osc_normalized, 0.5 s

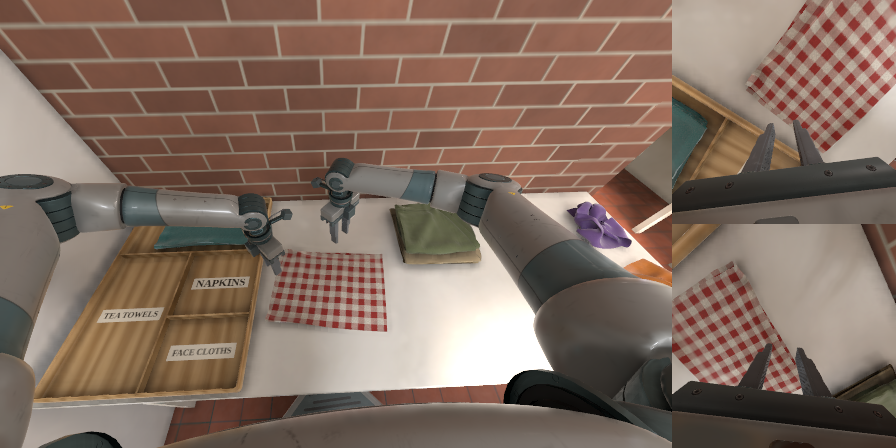R 627 -79 910, 0 0 -100, 68 -73 0, 44. L 536 146 896, 0 0 -100, -78 -63 0, 34. Base. Head -7 51. Camera 133 -8 1581, 63 -7 -78, -11 -99 0

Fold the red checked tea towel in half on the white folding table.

[0.002, -0.005, -0.001, -0.002, 0.000, -0.007, 0.41, -0.001, -0.004, 0.000, 0.000, 0.000, 0.000, 0.47, 0.000, 0.000, 0.000, 0.000, 0.000]
